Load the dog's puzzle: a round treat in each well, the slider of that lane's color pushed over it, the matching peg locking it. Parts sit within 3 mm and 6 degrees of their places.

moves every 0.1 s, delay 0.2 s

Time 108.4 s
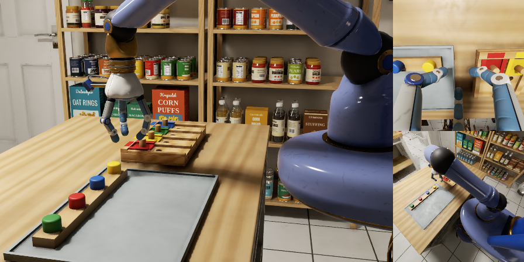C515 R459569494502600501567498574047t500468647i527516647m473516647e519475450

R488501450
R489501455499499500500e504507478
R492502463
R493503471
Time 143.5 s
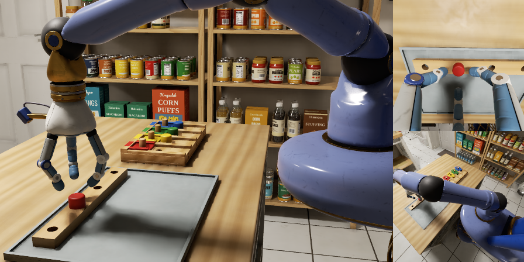C515 R446575437500600500566500575047t500468647i528516647m472516646e522486428

R501511500t500509500i492496500m507496500
R501505500t500512500i489494500m510495500
Rt500512500i489494500m510494500
Rt500505500i495497500m509495500
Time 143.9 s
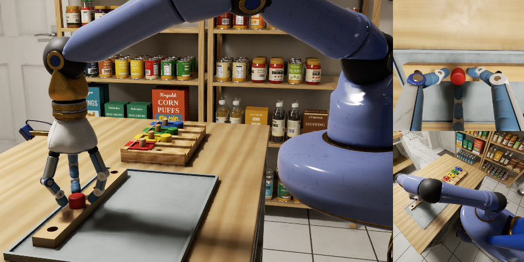C515 R446580437500600500566500575033t500476647i521513647m478513646e521488428

Rt500503499i496498498m503498499
Rt500509495i488493493m510494494
Rt500515492i481489489m518490489
R500498500t500517492i479488488m520489488
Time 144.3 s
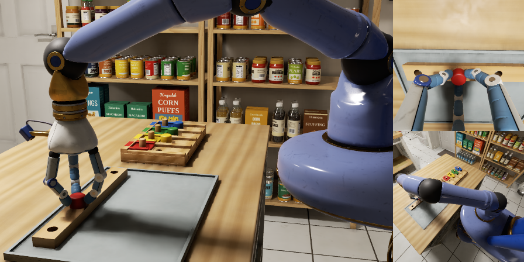C515 R446580437500600500566500575026t500480647i518511647m481511647e521488428

R500493500t500516493
R500488500t500515493
R500483500e503496498
R500480500
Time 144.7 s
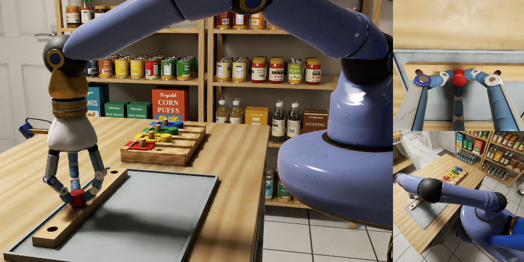C515 R446578437500600500566500575024t500481646i518510646m482511646e521487428

R500480500
R500482501
R500489500
R500496500
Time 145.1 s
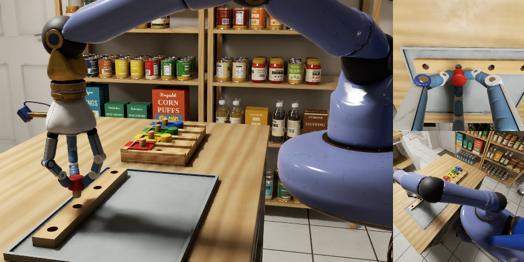C515 R446570437500600500566500575024t500481646i518510646m482511646e523484428

hold
hold
hold
R504496510
R508492521
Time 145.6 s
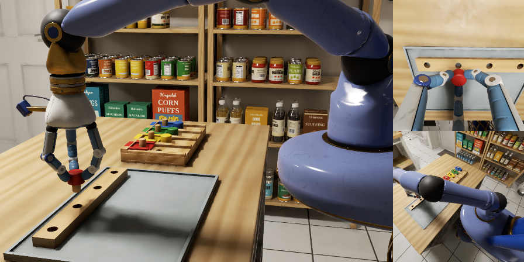C515 R446569437500600500566500575024t500481646i518510646m482511646e523484428

R513491534
R516493543500500499500
R518495549
R519498551
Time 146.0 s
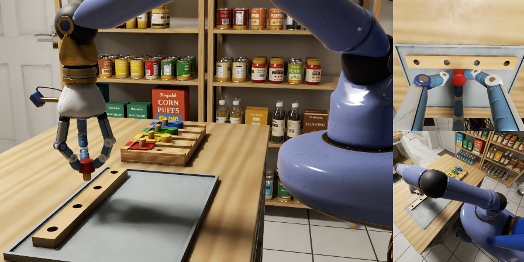C515 R451566451500600500566500575024t500481646i518510646m482511646e525477432

R520500552
R520500552e499491517
R519500551501500499500
R519500551
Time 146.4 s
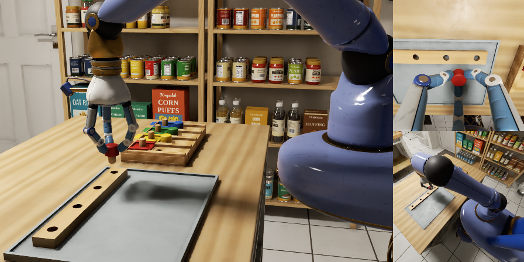C515 R459565473500600499566500575024t500481646i518510646m482511646e526471440

R520500552
R520500552
R519500551
R518501550
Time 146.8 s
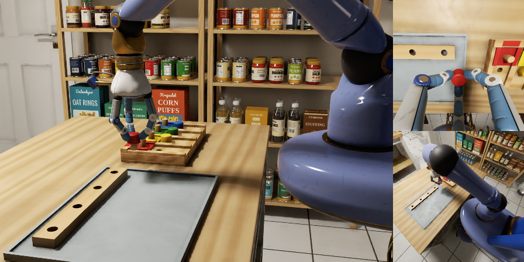C515 R467566495501600500566500575024t500481646i518510646m482511646e524468450

R517503546
R515505539500500499500
R511509530
R507512522
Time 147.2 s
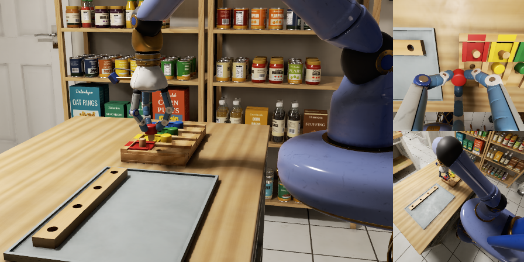C515 R475567515502600499566499575024t500481646i518510646m482511646e522468461

R504514512
R502515505
R501510501
hold
